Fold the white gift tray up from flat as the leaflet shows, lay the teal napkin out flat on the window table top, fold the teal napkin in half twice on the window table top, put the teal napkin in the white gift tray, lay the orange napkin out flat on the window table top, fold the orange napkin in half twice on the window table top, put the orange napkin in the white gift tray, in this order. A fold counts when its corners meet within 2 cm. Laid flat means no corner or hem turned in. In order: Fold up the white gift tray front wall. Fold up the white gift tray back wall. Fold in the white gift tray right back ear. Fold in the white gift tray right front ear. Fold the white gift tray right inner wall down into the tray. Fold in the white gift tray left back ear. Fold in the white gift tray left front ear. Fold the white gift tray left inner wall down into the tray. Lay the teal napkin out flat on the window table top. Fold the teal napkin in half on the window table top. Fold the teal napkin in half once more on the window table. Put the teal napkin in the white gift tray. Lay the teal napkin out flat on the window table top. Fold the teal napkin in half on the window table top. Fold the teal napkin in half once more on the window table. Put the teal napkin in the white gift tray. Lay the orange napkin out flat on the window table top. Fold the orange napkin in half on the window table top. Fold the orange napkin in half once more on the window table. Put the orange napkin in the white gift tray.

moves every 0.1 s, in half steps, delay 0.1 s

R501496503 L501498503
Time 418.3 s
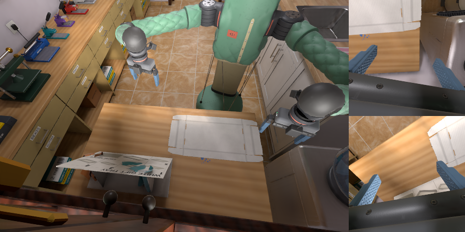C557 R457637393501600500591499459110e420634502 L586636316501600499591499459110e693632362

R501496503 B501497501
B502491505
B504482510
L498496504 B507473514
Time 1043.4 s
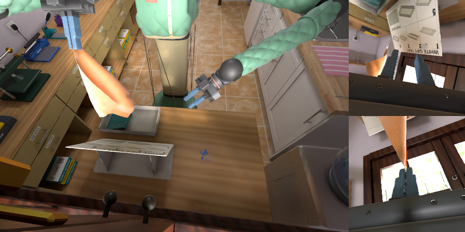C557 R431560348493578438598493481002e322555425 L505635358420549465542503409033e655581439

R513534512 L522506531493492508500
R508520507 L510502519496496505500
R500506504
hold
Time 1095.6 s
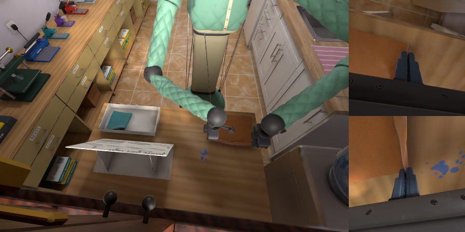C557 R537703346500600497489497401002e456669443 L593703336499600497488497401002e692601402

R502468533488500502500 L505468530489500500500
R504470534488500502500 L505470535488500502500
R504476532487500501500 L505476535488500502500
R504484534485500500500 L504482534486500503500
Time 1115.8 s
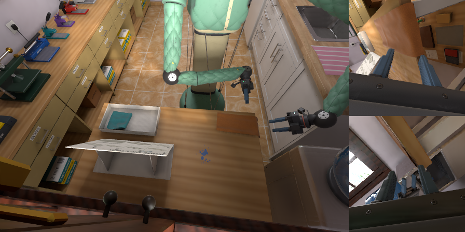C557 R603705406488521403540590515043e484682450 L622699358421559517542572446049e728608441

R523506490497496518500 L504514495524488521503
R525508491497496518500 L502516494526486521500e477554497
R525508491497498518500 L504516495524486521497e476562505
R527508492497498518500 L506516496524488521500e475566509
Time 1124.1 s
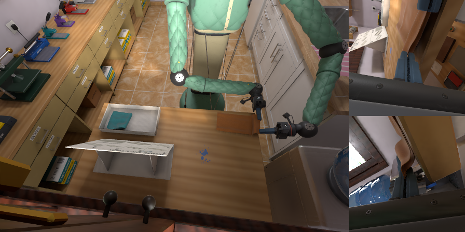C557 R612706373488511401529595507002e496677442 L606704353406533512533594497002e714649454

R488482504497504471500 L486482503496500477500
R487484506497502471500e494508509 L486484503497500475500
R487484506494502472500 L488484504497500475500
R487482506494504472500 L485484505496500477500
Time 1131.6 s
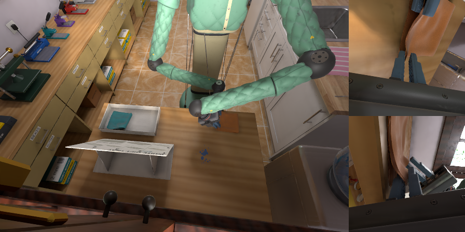C557 R556706383489510401528405487009e453697500 L551707364561579492578438490010e631608382

R482496508 L483492504
R481498510 L483492504e477498499
R481498510 L481490505e470488494
R481498510500500500506 L479488504
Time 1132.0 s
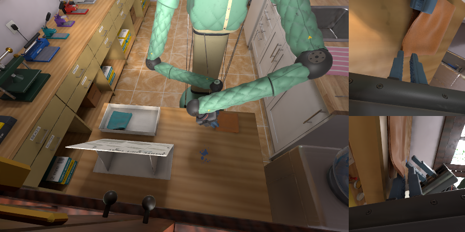C557 R552706385489510401528405487009e449695501 L548706365561579492578438490014e628608382

R478498511 L479488504e471494497
R482490517498500499508 L480478503499500502509
R491486533 L482468501500500511500
R497480544500500500506e485500516 L486460498501500518510
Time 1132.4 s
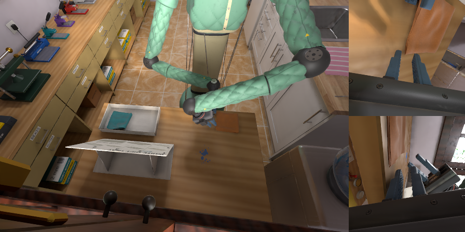C557 R548705387489509401528405488017e445694504 L543703365561579492578438490023e623605381

R500476548 L491456496503500519500
R501480541 L491462496502500516500
R502488522
R500494506 L500494500
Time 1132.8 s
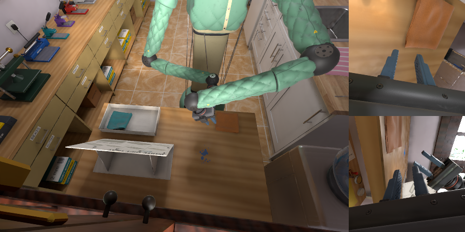C557 R547702396489510401528405487023e442694509 L540695364551586493585449489033e629602381

L502498501
hold
hold
hold
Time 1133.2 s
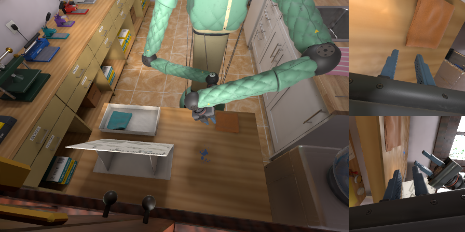C557 R547701396489510401528405488023e442694510 L539695364550586493586449490033e630601381

hold
R504498502 L504496502
R504498502
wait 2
R502498505501498509500 L506498502503504503504
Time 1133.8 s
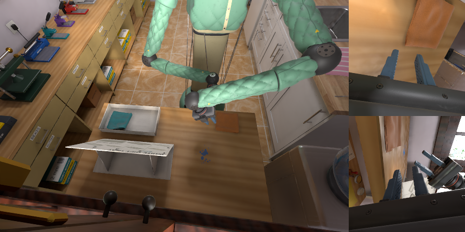C557 R547701397489510401528405488023e442694510 L540694364550586493586449490033e630601381

R504498510501496518505e491492485 L509498504505510504500
R503496514502494527500 L511496505505514504500
R503496514504494534504 L511496505507516505500
R504498517505494536500e486490481 L514496503509518506500
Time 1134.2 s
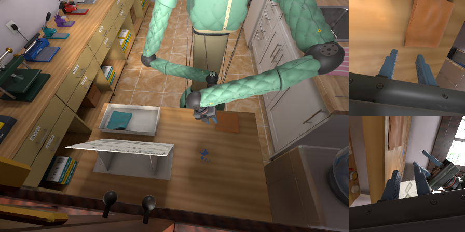C557 R547701398490509401539409488028e440693508 L541694365548587493586451483037e633601381

R505496515503492536500 L516496504509518506504
R505496515503492536500 L516496504509520506500
R504496517503494536503 L514498503509518506500e517492500
R504496517505494536500 L514496503509518506500
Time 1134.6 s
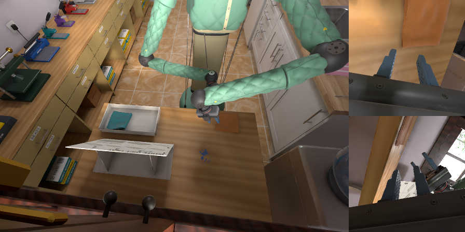C557 R548701401493510401562423488027e437691506 L544694365543590492584456468041e638599381

R504496517505492535504e487488480 L515496506509518506504
R504498517504492534500 L513496505509518506500
R504498517503492536500 L514496503509518506500
R504498517505492536500e490490481 L514498503509518506500
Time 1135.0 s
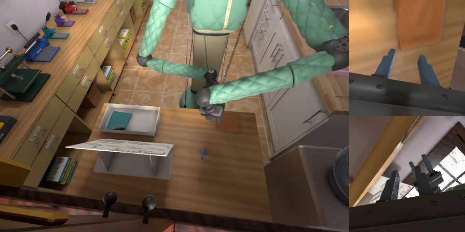C557 R548701405496511401581442490031e434689504 L546694366539592492580462454045e643597381

R505496515505492536503 L514498503509518506504
R506498513503492536500 L515496506509520506500
R507498509501492535500e492490477 L515496506509520506500
R508498507501492535500 L513496505507518505500
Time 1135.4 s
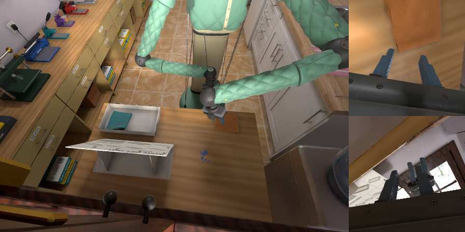C557 R549701407498513401594467494034e431687501 L549694366534594493574469441049e648596382

R509498506500490537500 L514498503507518505504
R508500507498490536500e492488473 L514498503509518506500
R507500505499490534505 L514496503509518506500
R509500506501490535500 L513496505509518506500
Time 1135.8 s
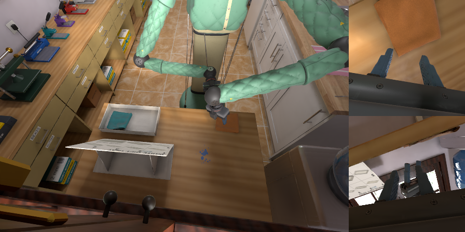C557 R550702409501513401600493500034e429684497 L552694367529595494566475429053e653596384

R509498506501492535503 L513496505509518506500
R508498507500492537500e494486472 L513500505507520505500
R508498507498490536500 L513502505504520506503
R507500505499490534500 L513504505501520507500
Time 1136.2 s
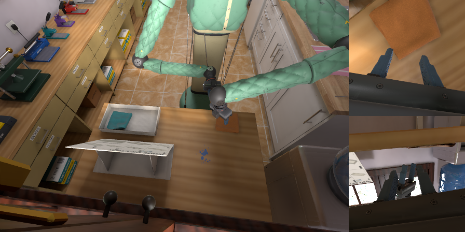C557 R552702410504514401598519507037e428682493 L554694368525597496557482420053e658595385

R506504507501490535500 L513506505502520505500e516498504
R505500504500490537500 L510504506504520506500
R505500504500490537500e495486470 L509504506504520506500
R505500504499492534506 L510506506504520506500
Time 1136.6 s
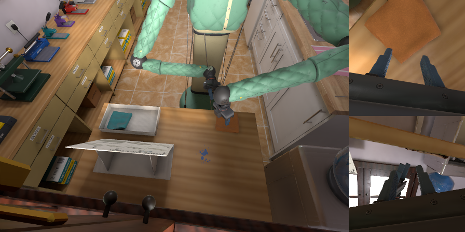C557 R553703411508516402589544514037e427680489 L557695368520598495544486411056e663594386

R505502504497490533503 L513504505504520506500
R505506504495490535500e495484474 L513504505501520507504
R504508502492490536500 L512504507501520507500
R503508499493490534500 L512504507504520506500
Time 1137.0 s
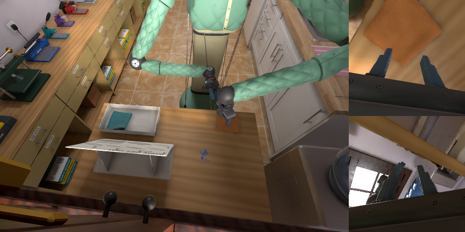C557 R554704411510516402573566519040e425677484 L559697369514599495531490405056e667594388

R502510501493490534500 L513504505504520506500
R500508500492490536500e492482471 L511504505504520506500
R499508502493490534503 L512504507504520506500
R501508503493490534500 L512504507502520505500
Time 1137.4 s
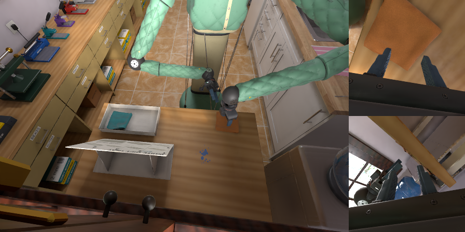C557 R554706411514514402552583519040e424675480 L562698370509599496517494402060e672594390

R503508503493488534500 L512504507502520505500
R502508501493490534500e494482472 L510504506503518508500
R502510501493490534500 L511504505503518508500
R502510501494490532500 L509504504502518505500e509498504
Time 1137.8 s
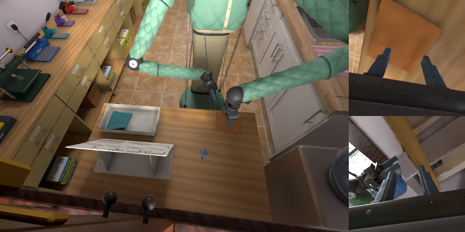C557 R554708411518513402528594518043e423671475 L565700371504600497503497400060e677595392

R502508501494490530500 L509502506502518505500
R500504500495492524500 L507500505503514503500
R498504504497494518504 L507500505501510503500
R498500504498498510500 L503500503
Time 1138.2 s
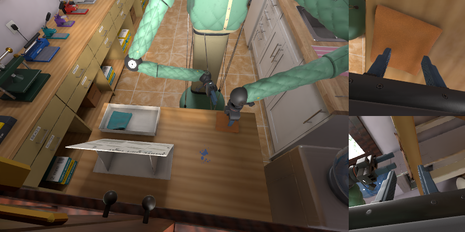C557 R554710410522513403506599514043e422669472 L567701372500600499490499400060e680594393

L501498503500502500500
R500498500500500500497
R500498500
hold
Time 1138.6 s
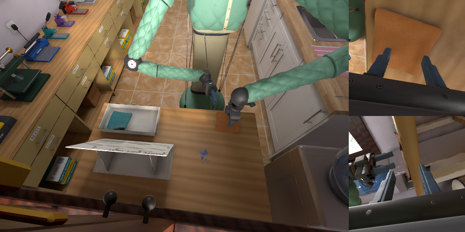C557 R554711411522513403501599514047e422668471 L567701372499600499488499401060e680594394

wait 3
L498498504
R497498503 L497498503
hold
hold
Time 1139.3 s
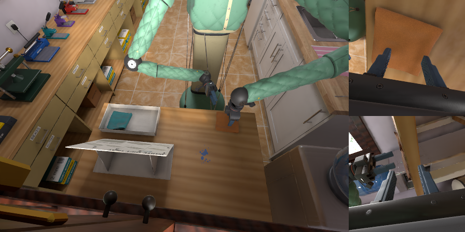C557 R554711411522513403501599514044e422668471 L567701372499600499488499401060e680594394

hold
L500508504
L500520506
L500524506
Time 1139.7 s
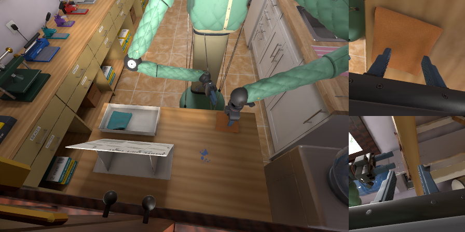C557 R554711411522513403501599514044e422668471 L567702372499600499488499401060e680595394

L500524506
L501524509
L501524509
L500518504
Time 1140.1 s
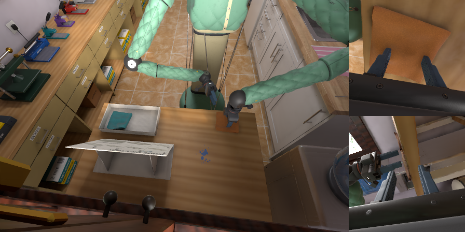C557 R554711411522513403501599514044e422668471 L567708373499600499488499401060e679598394

L501512503
hold
hold
hold
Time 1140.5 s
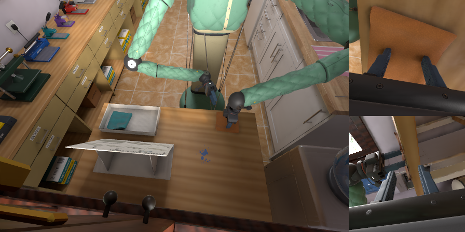C557 R554711411522513403501599514044e422668471 L567711374499600499488499401060e678600394

L500498506
L500500511500498500500
L500500515e494500498
L501498518500498500500
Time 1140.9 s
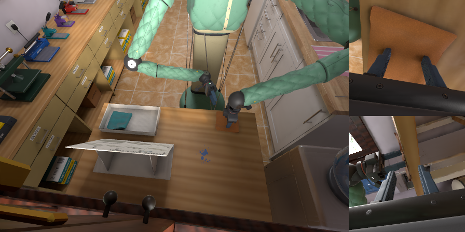C557 R554711411522513403501599514044e422668471 L567711375499600499489499401060e679600394

L503498520
L504498521500498500500
L503498520
L503498520500498500500
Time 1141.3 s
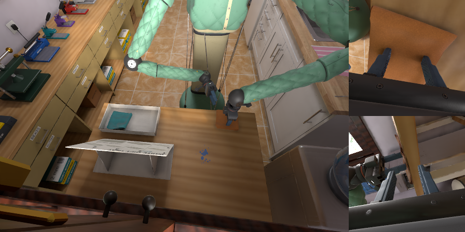C557 R554711411522513403501599514044e422668472 L568711378499600499490499401060e680600395

L502498522500498500500
L501498520500498500500
L500498515500498500500
L502498512
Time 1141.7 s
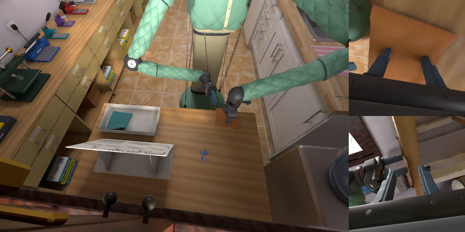C557 R554711411522513403501599514044e422668472 L568711382499600499491499400060e681601395

L501498509
hold
hold
hold
L498484504
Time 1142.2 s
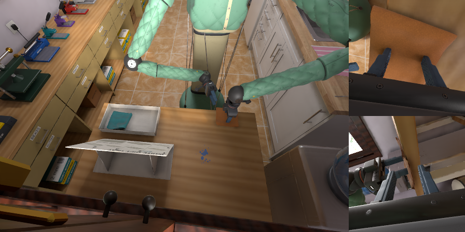C557 R554711411522513403501599514044e422668472 L568711383499600499492499400060e681601396

L498468504
L499462502
L501466503e502482496
L503478508495500502500
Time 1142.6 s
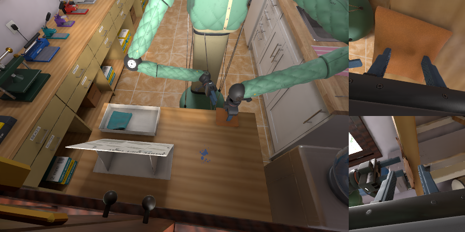C557 R554711411522513403501599514044e422668471 L568706383499600499491499400060e682599396

L506488511486502503503
L510492519478504506500
L512492524475506509496
L515490528472506510500
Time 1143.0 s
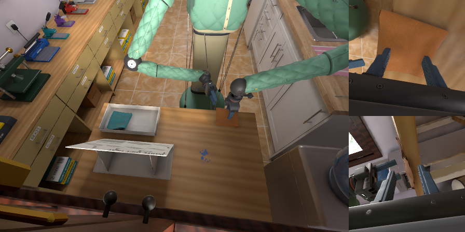C557 R554711411523513403501599514044e422668471 L569703385497599490490490401063e686597397

L513490527470506510491
L511488526471506508500e528514522
L512486524471506508500
L512488524470504510500
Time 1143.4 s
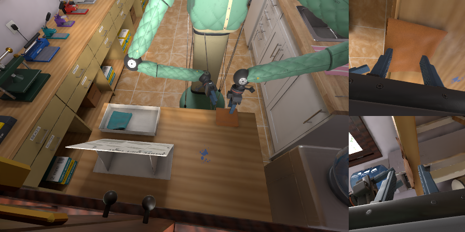C557 R554711411522513403501599514044e422668472 L572701391489595470487469406054e694600403

L510490528472504510497
L510486528470506510507e528522526
L512486529470506510500
L510488528471506508500
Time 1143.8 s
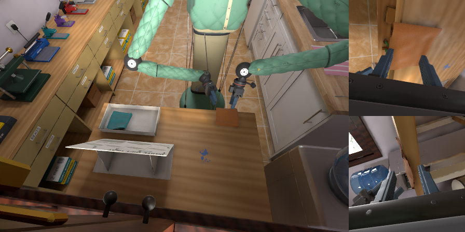C557 R554711411523513403501599514044e422668471 L575699396481585451487448415051e701605410

L511492526470506510500
L510502519470506510500
L513512512470506510497e518532529
L511516509470506510500
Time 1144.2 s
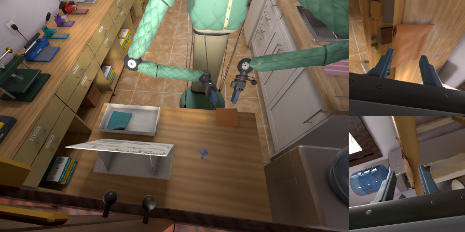C557 R554711411522513403501599514044e422668471 L578698401473571435487431429051e707611417

L511516509471506508506
L513516510470506510500
L513516512470506510500
L512516513470506510500e509528525
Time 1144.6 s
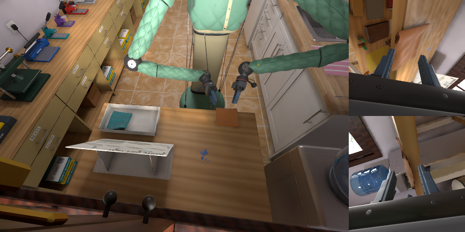C557 R554711410522513403501599514044e422669471 L581702403466554423490416446047e711619424

L513516512470506510500
L513516512470506510503
L512516513473506508500
L512514513473504508495e497524514
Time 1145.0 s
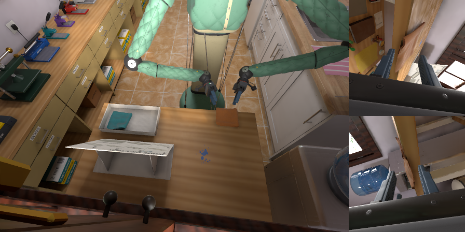C557 R554711411522513403501599514044e422668471 L584706405459534415494406466050e713625430

L510512513475504507500
L506508511480504507500
L505506509485504505500
hold
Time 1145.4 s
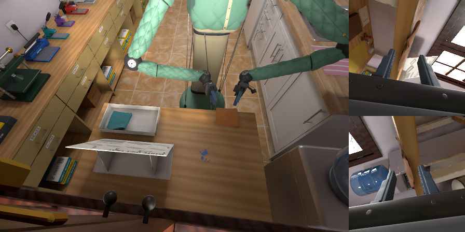C557 R554711411522513403501599514044e422668471 L586709407455516412499402483045e713630433

L499498502497500501500
hold
hold
hold
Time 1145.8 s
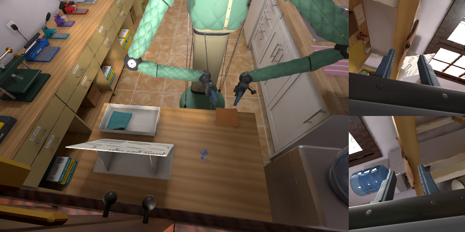C557 R554711411522513403501599514044e422668471 L587710407454512412500401486045e712631434

R502498496 L497498497500500500503
R502498490500500500503 L497500492
R505498483 L493500484498500499495
R506500481500500500497e510498480 L490500481498500499494
R506502479 L489500478
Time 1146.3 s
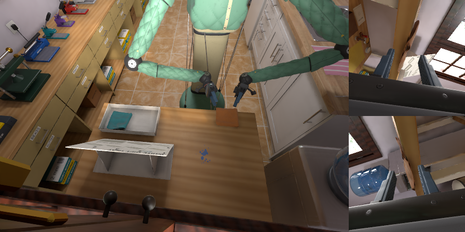C557 R555711408522513403501599514044e423668470 L586711406454512412500401486048e712631433

R505500478500500500496 L491498479e490494483
R505498476498500499506 L493498480
R505498478 L492500482
R505500478500500500500 L492500482
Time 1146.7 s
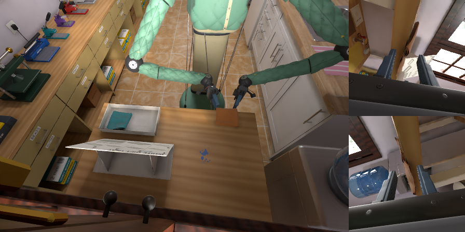C557 R556711403522513403501599514040e425668467 L584711400454512412500401487042e710631431

R505498478 L492498482
R505498483 L493498484500500500503
R503498488500500500503e507496483 L495498491
L497498497
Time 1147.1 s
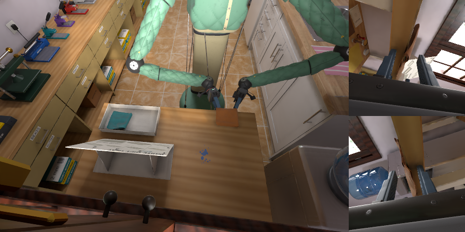C557 R557712398522513403501599514040e426668465 L583711396454512412500401487042e709631430

R498496499500500500496
L497496501500500500495
hold
hold
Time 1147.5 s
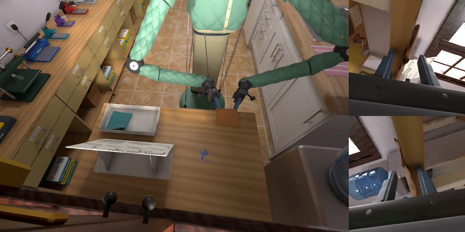C557 R558712397522513403501599514039e426667464 L583711396454512412500401487045e709631429

R499498502 L499498502
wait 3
R499498502500500500462 L498498504501500498460
hold
L499496502500500500500
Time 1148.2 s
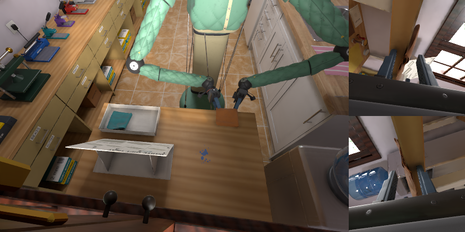C557 R558712397522513403501599514039e426667464 L583712396454512412500401486040e709631429

hold
hold
hold
hold
